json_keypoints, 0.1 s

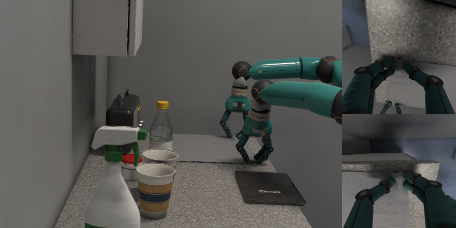R 505 -563 18, 4 0 -100, -100 -3 -4, 16, tips 0 -16 145, 12 17 146, -12 17 146. L 483 -303 19, 1 -28 -96, 99 14 -4, 19, tips 0 18 145, 12 -20 146, -12 -16 147. Camera 783 1168 503, -2 -97 -24, -100 1 5
{"right": {"points": [501.0, -563.0, 138.0, 523.4, -562.2, 18.7, 487.3, -563.3, 17.4], "thumb": [0.0, -16.4, 144.5], "index": [11.5, 16.6, 145.6], "middle": [-11.5, 17.0, 146.1]}, "left": {"points": [482.6, -268.7, 134.2, 502.7, -300.0, 18.5, 463.7, -305.4, 19.8], "thumb": [0.0, 18.4, 145.1], "index": [11.5, -19.7, 145.9], "middle": [-11.5, -16.4, 146.6]}}

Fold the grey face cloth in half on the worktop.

{"right": {"points": [502.0, -563.5, 135.0, 516.3, -562.7, 15.4, 496.3, -563.2, 14.7], "thumb": [0.0, 10.6, 130.5], "index": [11.5, -3.4, 137.6], "middle": [-11.5, -4.0, 137.1]}, "left": {"points": [483.1, -269.4, 130.9, 501.6, -300.8, 15.2, 466.3, -305.7, 16.4], "thumb": [0.0, 16.4, 146.1], "index": [11.5, -16.2, 147.0], "middle": [-11.5, -15.6, 146.6]}}
